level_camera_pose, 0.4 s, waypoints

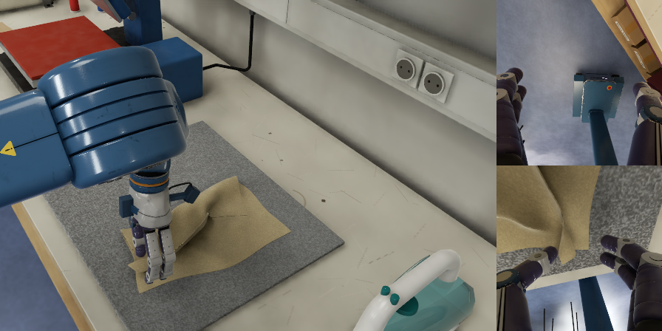R -137 644 545, -6 98 -19, 52 -14 -84, 51, tips 0 -35 145, 12 33 147, -12 33 147. L -767 509 899, 0 100 0, 99 0 -14, 126, tips 0 75 145, 12 -74 147, -12 -74 147. Camera 698, 3 62 78, 100 -5 0
R466661386494598481552486416051t500500500i500500500m500500500 L308627475500600500599500486126t500500500i500500500m500500500

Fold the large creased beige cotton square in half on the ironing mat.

R473654389495598479552485416051t500499500i500501500m500501500
